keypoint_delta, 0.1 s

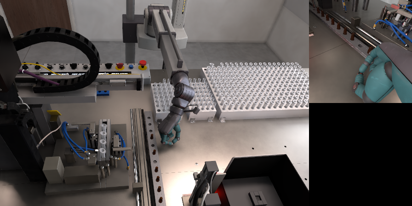R 139 803 573, 24 90 -37, -84 0 -54, 0, tips 18 37 104, 19 57 104, 7 33 78, -8 29 71, -17 30 62. Camera 822, 6 70 71, 100 -8 0

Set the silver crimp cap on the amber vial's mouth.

R498486498504500502496500497t500501499i501497498m500500499r500500499l501500500
